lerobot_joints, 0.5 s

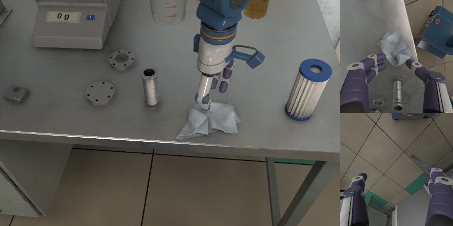R joints 117 0 66 0 -50 -90, 659 -225 92, 0 0 -100, 0 100 0, 126, tips 0 -75 146, 12 74 147, -12 74 147. L joints 127 7 89 -8 -37 23, 585 272 87, 0 0 -100, -92 -38 0, 42, tips 0 29 145, 12 -30 147, -12 -30 146. Torso joints 783. Camera 252 -32 565, 38 52 -77, 78 -63 -4
{"right_j1.pos": 117.0, "right_j2.pos": 0.0, "right_j3.pos": 65.9, "right_j4.pos": 0.0, "right_j5.pos": -50.3, "right_j6.pos": -90.0, "right_grip.pos": 100, "right_thumb_x.pos": 0.0, "right_thumb_y.pos": -74.9, "right_thumb_z.pos": 145.6, "right_index_x.pos": 11.5, "right_index_y.pos": 73.6, "right_index_z.pos": 146.7, "right_middle_x.pos": -11.5, "right_middle_y.pos": 73.6, "right_middle_z.pos": 146.7, "left_j1.pos": 127.0, "left_j2.pos": 7.5, "left_j3.pos": 88.9, "left_j4.pos": -7.5, "left_j5.pos": -37.1, "left_j6.pos": 22.6, "left_grip.pos": 33, "left_thumb_x.pos": 0.0, "left_thumb_y.pos": 29.2, "left_thumb_z.pos": 145.0, "left_index_x.pos": 11.5, "left_index_y.pos": -30.1, "left_index_z.pos": 146.6, "left_middle_x.pos": -11.5, "left_middle_y.pos": -30.0, "left_middle_z.pos": 146.5, "t1.pos": 782.7}

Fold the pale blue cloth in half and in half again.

{"right_j1.pos": 117.0, "right_j2.pos": 0.0, "right_j3.pos": 65.8, "right_j4.pos": 0.0, "right_j5.pos": -50.3, "right_j6.pos": -90.0, "right_grip.pos": 100, "right_thumb_x.pos": 0.0, "right_thumb_y.pos": -74.9, "right_thumb_z.pos": 145.6, "right_index_x.pos": 11.5, "right_index_y.pos": 73.6, "right_index_z.pos": 146.8, "right_middle_x.pos": -11.5, "right_middle_y.pos": 73.6, "right_middle_z.pos": 146.8, "left_j1.pos": 125.1, "left_j2.pos": 7.6, "left_j3.pos": 86.4, "left_j4.pos": -7.5, "left_j5.pos": -38.4, "left_j6.pos": 1.1, "left_grip.pos": 32, "left_thumb_x.pos": 0.0, "left_thumb_y.pos": 29.2, "left_thumb_z.pos": 146.0, "left_index_x.pos": 11.5, "left_index_y.pos": -28.1, "left_index_z.pos": 146.6, "left_middle_x.pos": -11.5, "left_middle_y.pos": -28.0, "left_middle_z.pos": 146.5, "t1.pos": 782.7}
